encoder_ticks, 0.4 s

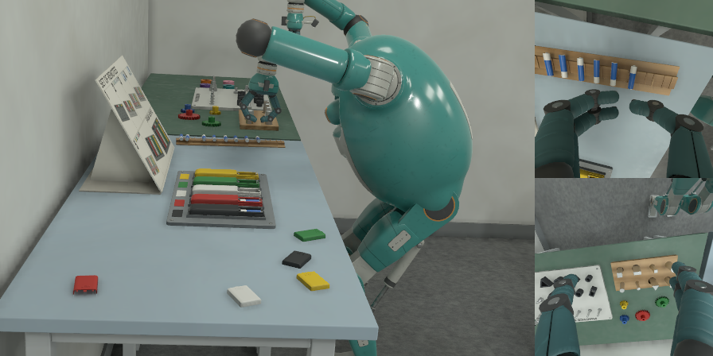R joints -40 94 104 121 -60 115 126, 283 -421 229, 0 0 -100, 0 100 0, 126, tips 0 -75 146, 12 74 147, -12 74 147. L joints 131 43 -83 120 -83 84 -64, 385 -1 76, 11 3 -99, -97 -21 -12, 12, tips 0 15 129, 12 -14 131, -12 -14 131. Torso joints 358. Base. Camera 347 2093 537, 0 -96 -29, -100 -2 6
1593,3117,3230,3421,1361,3353,3486,126,0,-75,146,12,74,147,-12,74,147,3540,2542,1102,3412,1109,2998,1324,12,0,15,129,12,-14,131,-12,-14,131,358,0,0,2048

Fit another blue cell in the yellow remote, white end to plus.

1594,3116,3231,3420,1362,3354,3486,126,0,-75,146,12,74,147,-12,74,147,3505,2477,1071,3386,1042,2967,1314,12,0,16,129,12,-14,131,-12,-14,131,357,0,0,2048
